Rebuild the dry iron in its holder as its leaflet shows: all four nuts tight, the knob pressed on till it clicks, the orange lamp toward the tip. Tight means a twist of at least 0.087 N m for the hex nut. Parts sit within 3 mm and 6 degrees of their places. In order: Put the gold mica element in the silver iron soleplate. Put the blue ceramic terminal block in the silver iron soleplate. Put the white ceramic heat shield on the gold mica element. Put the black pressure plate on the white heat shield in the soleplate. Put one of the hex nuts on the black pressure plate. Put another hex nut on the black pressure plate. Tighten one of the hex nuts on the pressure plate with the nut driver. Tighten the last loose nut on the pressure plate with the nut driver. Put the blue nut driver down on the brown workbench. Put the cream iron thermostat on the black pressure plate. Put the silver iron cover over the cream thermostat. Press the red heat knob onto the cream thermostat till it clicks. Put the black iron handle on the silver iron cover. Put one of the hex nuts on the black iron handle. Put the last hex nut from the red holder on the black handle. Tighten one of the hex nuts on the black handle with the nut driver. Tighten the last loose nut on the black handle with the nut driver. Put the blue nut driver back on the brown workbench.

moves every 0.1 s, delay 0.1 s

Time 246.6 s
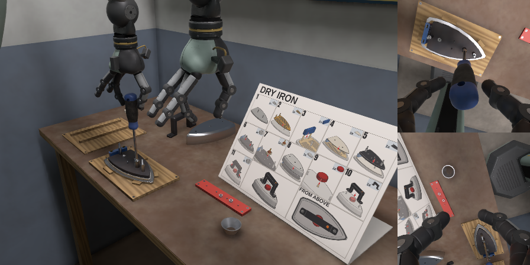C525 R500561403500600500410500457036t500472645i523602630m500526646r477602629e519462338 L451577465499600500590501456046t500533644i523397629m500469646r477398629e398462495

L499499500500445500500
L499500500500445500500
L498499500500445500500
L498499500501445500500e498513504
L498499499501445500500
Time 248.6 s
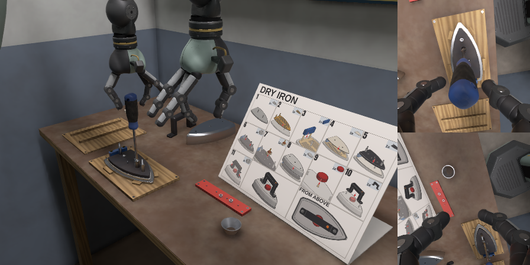C525 R500561403500600500410500457036t500472645i523602630m500526646r477602629e519462337 L451577465500600500413500450046t500533644i523397629m500469646r477398629e394478502

L498500499500499500500
Lt500499500m500501500
Lt500496500m500505500
Lt500492500m500508500
Lt500489500m500511500
Lt500489500m500511500
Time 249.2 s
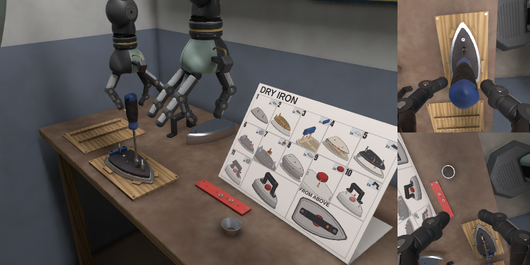C525 R500561403500600500410500457036t500472645i523602630m500526646r477602629e519462338 L451577464500600500415500447040t500530644i523397629m500473646r477398629e394479502

Lt500499500m500503499
Lt500490497i500504503m500519493r500502502
Lt500480492i500506505m500534483r500504503
Lt500473487i500506505m500540477r500506505
Li500506505m500538479r500506505
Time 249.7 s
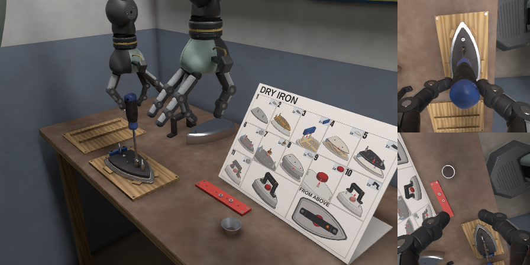C525 R500561403500600500410500457036t500472645i523602630m500526646r477602629e519462338 L451577465500600500415500447028t500525645i523400631m500479646r477399630e394479502

Lt500471487i500506505m500540478r500506505
Lt500472488i500507505r500507505
Li500507504r500507504
L498499500500503500500i500507504r500507504
L498499500500523500500i500507504r500507504
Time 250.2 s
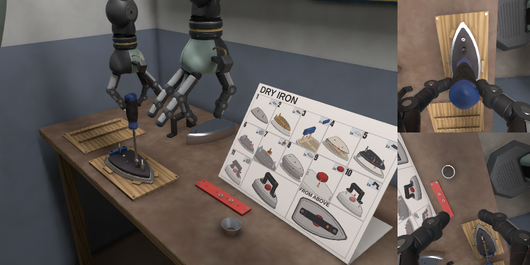C525 R500561403500600500410500457036t500472645i523602630m500526646r477602629e519462338 L451577465500600500415500447027t500524644i523410639m500479646r477409638e394479502

L498499500500544500500i500507504r500506503
L498498500500553500500i500507504r500505503e504487496
L498498500500556500500i500506503r500505503
L498499500500556500500e504484495
L499499500500554500500r500505503
